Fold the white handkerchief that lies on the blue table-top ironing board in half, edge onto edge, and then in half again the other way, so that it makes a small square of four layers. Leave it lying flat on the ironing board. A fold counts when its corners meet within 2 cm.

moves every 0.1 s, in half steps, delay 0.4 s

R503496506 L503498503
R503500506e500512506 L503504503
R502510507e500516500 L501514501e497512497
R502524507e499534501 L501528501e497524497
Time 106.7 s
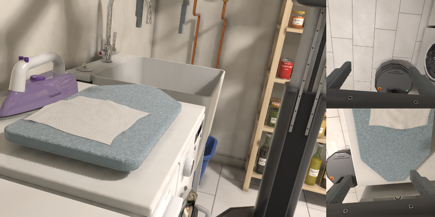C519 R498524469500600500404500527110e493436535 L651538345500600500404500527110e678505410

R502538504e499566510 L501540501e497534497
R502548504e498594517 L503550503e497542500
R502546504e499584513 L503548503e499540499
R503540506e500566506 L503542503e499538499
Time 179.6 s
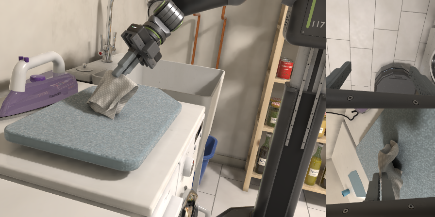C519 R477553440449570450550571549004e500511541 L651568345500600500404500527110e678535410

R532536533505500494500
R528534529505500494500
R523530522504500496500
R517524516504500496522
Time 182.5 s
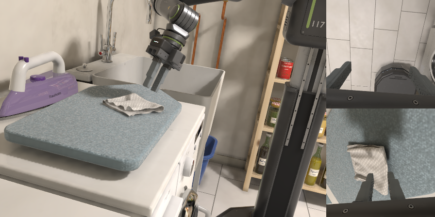C519 R496562459468590470560544567026e498500546 L651568345500600500404500527110e677535410

R501488501516468501500
R500488503516468501500
R499488501514470502500
R499490499513470501500
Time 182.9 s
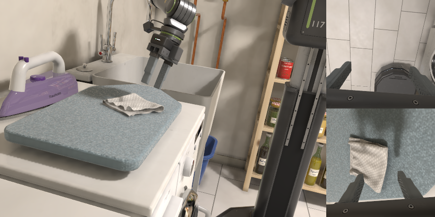C519 R496560459474593474542535584064e496496544 L651568345500600500404500527110e678535410

R497492497514468500500
R494494497514466500500
R494494497511468500500
R496496496511468500500
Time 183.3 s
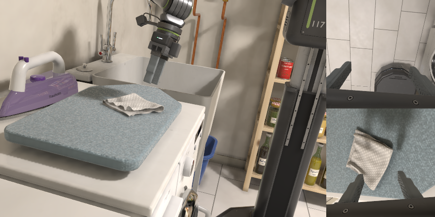C519 R496558458479596480520525595064e495494541 L651568345500600500404500527110e678535410

R494500497513468498500
R494502497511468497500
R497500497511466497500
R497502497511466497500
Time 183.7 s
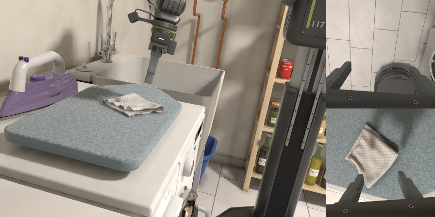C519 R494558457484598485495515599064e494497538 L651568345500600500404500527110e678535410

R494502497510468498500
R496502499508468497500
R497504497510466495500
R497502497510466495500
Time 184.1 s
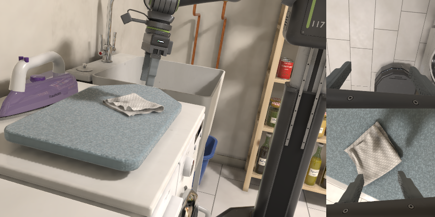C519 R493559456491599490470506595064e495504535 L651568345500600500404500527110e678535410

R499502499507466496500
R500500500507466496500
R501498501507470496500
R500498503504482496500
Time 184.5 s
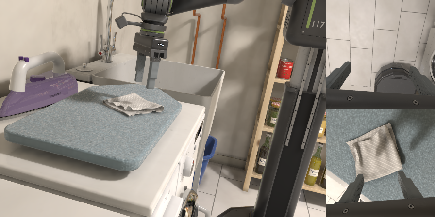C519 R491560455496600496446501584064e496510530 L651568345500600500404500527110e678535410

R500498503501494499500
R503498503
hold
hold
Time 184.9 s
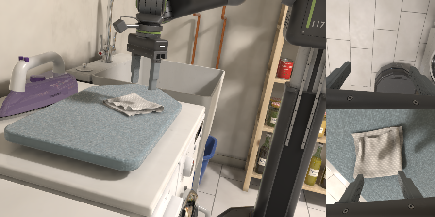C519 R491560455500600500430500571064e496512528 L651568345500600500404500527110e678535410

hold
R510508504
R517520505
R517528505
R513530504500498500500
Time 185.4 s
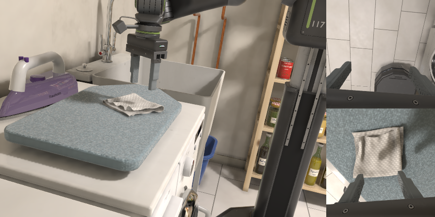C519 R491560455500600500429500571064e496512528 L651568345500600500404500527110e678535410

R509532503
R506532503
R504524504
R503514503499498501500
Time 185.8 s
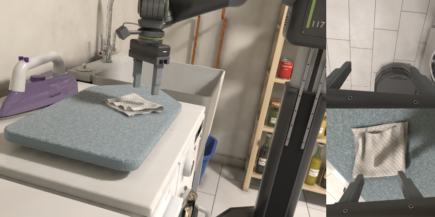C519 R493566455500600500429500571064e499518528 L651568345500600500404500527110e678535410

hold
hold
hold
R500486500500506500500
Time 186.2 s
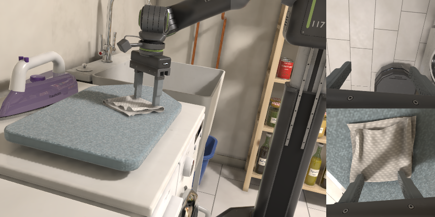C519 R494572455500600500429500570064e502523528 L651568345500600500404500527110e678535410

R500468497500510500500
R495452490500510500500
R490444482500512500460
R478450465500512500460
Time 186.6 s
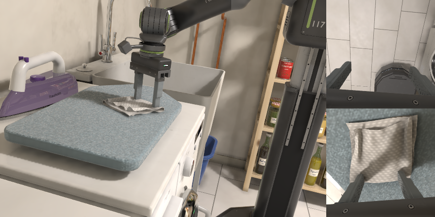C519 R494572455500600500429500570064e501523528 L651568345500600500404500527110e678535410

R468460453500510500460
R466478449500510500500
R469496451499512501460
R478508465499512501460
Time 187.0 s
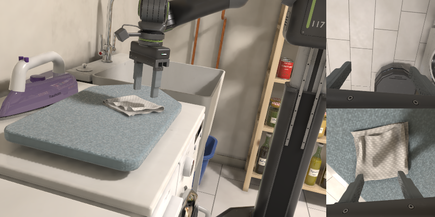C519 R492562452500600500435500576064e498518522 L651568345500600500404500527110e678535410

R488510481499510501500
R496506493
R500500500500502500500
hold
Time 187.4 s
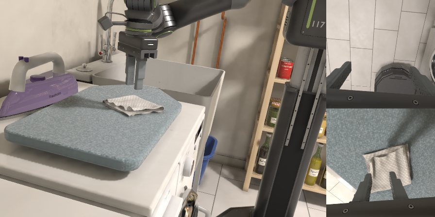C519 R484559440500600500442500582024e499522510 L650568345500600500404500527110e678535410

hold
hold
hold
R501512501
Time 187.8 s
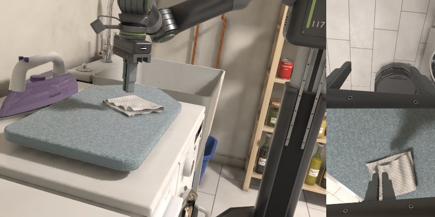C519 R483560439501600500445500584000e500523508 L651568345500600500404500527110e678535410

R501528501
R501532501
R504528501
R507522498
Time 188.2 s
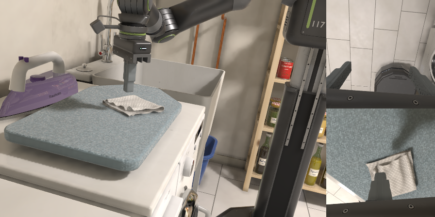C519 R482561439500600500445500584000e500524508 L651568345500600500404500527110e678535410

R507516496
R507512493
R508510491
R508510494
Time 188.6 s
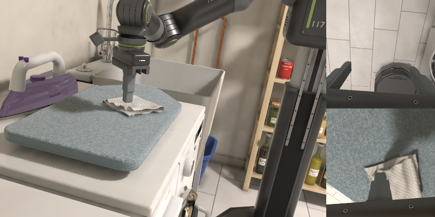C519 R483568438501600500445500584000e503528508 L651568345500600500404500527110e678535410

R508510494
R506508497
R503504500
R503502503
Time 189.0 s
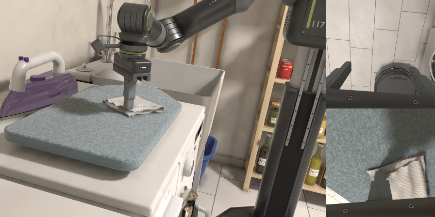C519 R484571436501600500445500584000e505531505 L651568345500600500404500527110e678535410

hold
hold
R503488503
R503474503
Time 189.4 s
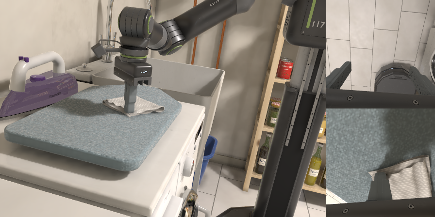C519 R484573436500600500445500584000e505532505 L651568345500600500404500527110e678535410

R502456504
R500446508
R500452511
R500464511
R500480508
